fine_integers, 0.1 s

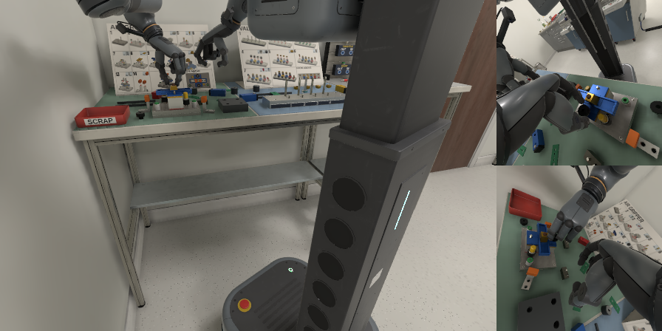R 511 -29 987, 1 1 -100, 89 46 1, 21, tips 17 21 108, 26 72 109, 6 44 75, -13 40 67. L 557 102 948, -1 -1 -100, 84 54 -1, 15, tips 17 -25 123, 25 -69 125, 6 -44 74, -13 -40 66. Base. Camera -278 454 1104, 68 -55 -48, -63 -78 1
51089,-2869,98701,16270,26861,152,2085,1731,2068,10771,2627,7202,10873,560,4403,7486,-1312,4034,6660,55696,10197,94839,-15020,-27529,148,1492,1706,-2463,12348,2548,-6856,12463,560,-4354,7441,-1309,-3997,6639,0,0,0

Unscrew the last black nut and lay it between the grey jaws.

51093,-2887,98698,16269,26861,153,2045,1731,2123,10781,2600,7210,10868,560,4404,7497,-1313,4034,6670,55626,10155,94457,-15030,-27535,148,1766,1659,-2267,12379,2581,-7015,12497,560,-4356,7452,-1324,-4004,6610,2,7,0
